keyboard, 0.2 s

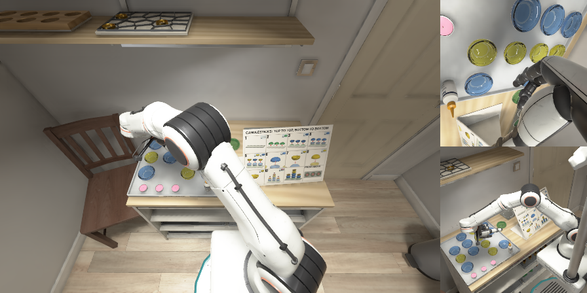R -115 652 501, 90 41 -14, -22 71 67, 98, tips 22 -7 177, 29 141 179, 8 84 160, -14 57 93, -30 55 85. Base. Head 0 50. Camera 828, 0 77 64, 100 0 0

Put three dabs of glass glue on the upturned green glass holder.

> z38 thumb 0 -5 -1 index 1 2 0 middle 1 23 4
